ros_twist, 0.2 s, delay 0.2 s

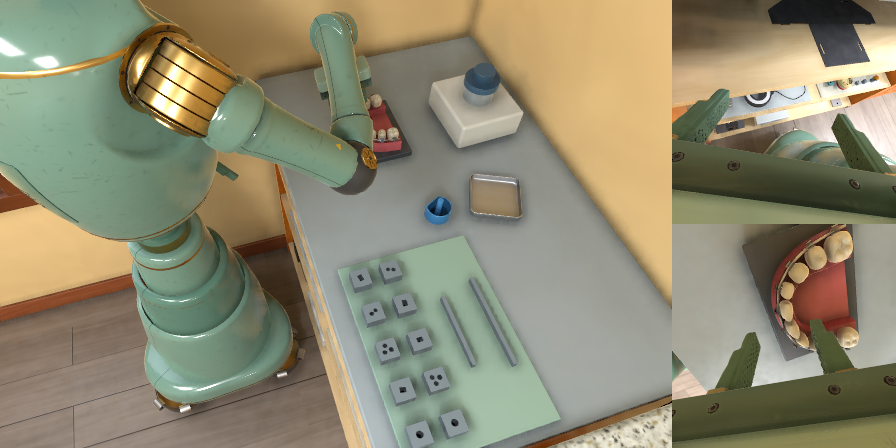R 441 -187 979, 14 -9 -99, 79 -59 17, 55. L 267 32 804, 32 -69 -65, -86 -50 11, 110. Base. Camera -229 -713 1787, 42 36 -83, 64 -77 -1

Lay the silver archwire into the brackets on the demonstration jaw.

right_twist: {linear: {x: -0.009, y: 0.006, z: 0.046}, angular: {x: 0.09, y: 0.01, z: -0.69}}
right_gripper: {position: 0.078}
left_twist: {linear: {x: 0.000, y: 0.000, z: 0.000}, angular: {x: 0.00, y: 0.00, z: 0.00}}
left_gripper: {position: 0.110}
cmd_vel: {linear: {x: 0.000, y: 0.000}, angular: {z: 0.00}}
